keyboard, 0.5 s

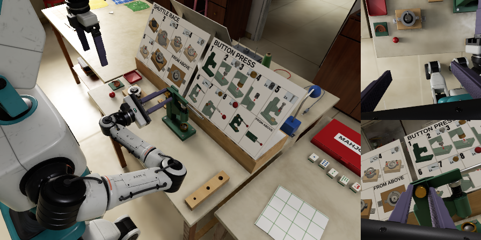R -58 642 696, 78 0 62, 54 50 -68, 33. L -325 490 761, 0 100 0, 67 0 -74, 128. Base. Camera 833, 0 75 66, 100 0 0

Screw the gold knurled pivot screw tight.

R> x13
